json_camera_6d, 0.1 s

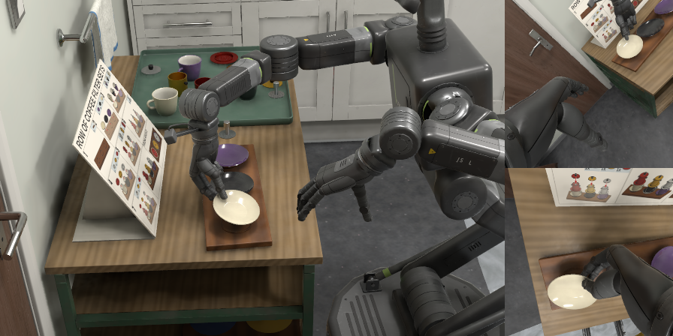R -74 64 1743, 56 83 1, -53 35 77, 0, tips 14 40 124, 24 52 124, 6 53 125, -10 43 56, -22 41 51. L 157 83 1413, 3 83 56, 97 11 -21, 96, tips 15 12 123, 21 -106 124, 4 -106 125, -13 -107 122, -28 -104 102. Base. Camera 1099, -2 -83 -56
{"right": {"position": [-0.074, 0.064, 1.743], "rotation": [-0.636, 0.439, -0.635, -0.532, 0.347, 0.772], "gripper": 0.000, "thumb": [0.014, 0.040, 0.124], "index": [0.024, 0.052, 0.124], "middle": [0.006, 0.053, 0.125], "ring": [-0.010, 0.043, 0.056], "little": [-0.022, 0.041, 0.051]}, "left": {"position": [0.157, 0.083, 1.413], "rotation": [0.241, -0.545, 0.803, 0.970, 0.113, -0.215], "gripper": 0.096, "thumb": [0.015, 0.012, 0.123], "index": [0.021, -0.106, 0.124], "middle": [0.004, -0.106, 0.125], "ring": [-0.013, -0.107, 0.122], "little": [-0.028, -0.104, 0.102]}, "base": [0.000, 0.000, 0.000]}

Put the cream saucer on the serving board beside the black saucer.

{"right": {"position": [-0.073, 0.063, 1.744], "rotation": [-0.635, 0.441, -0.634, -0.531, 0.347, 0.773], "gripper": 0.000, "thumb": [0.015, 0.067, 0.111], "index": [0.021, 0.041, 0.118], "middle": [0.005, 0.044, 0.121], "ring": [-0.010, 0.043, 0.056], "little": [-0.021, 0.040, 0.052]}, "left": {"position": [0.157, 0.083, 1.413], "rotation": [0.241, -0.544, 0.804, 0.970, 0.113, -0.214], "gripper": 0.096, "thumb": [0.015, 0.012, 0.123], "index": [0.021, -0.106, 0.124], "middle": [0.004, -0.106, 0.125], "ring": [-0.013, -0.107, 0.122], "little": [-0.028, -0.104, 0.102]}, "base": [0.000, 0.000, 0.000]}
